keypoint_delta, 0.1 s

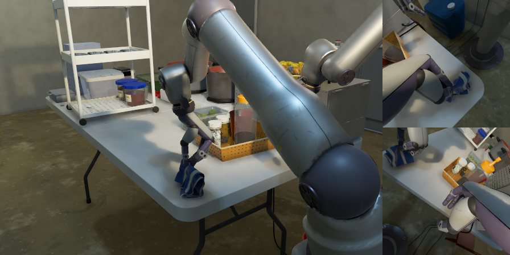R 278 347 899, 12 98 -18, -57 21 79, 44, tips 16 21 137, 25 81 138, 5 81 137, -15 82 134. L -10 404 869, -30 91 -27, -88 -38 -29, 0, tips 16 -34 135, 22 -49 136, 5 -50 137, -12 -52 134. Camera 481, -1 32 95, 100 3 0

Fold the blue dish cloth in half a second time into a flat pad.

Rt500500500i500500500m500500500r500500500 L510510498499504512499503512t503478493i499512494m500505497r500500500
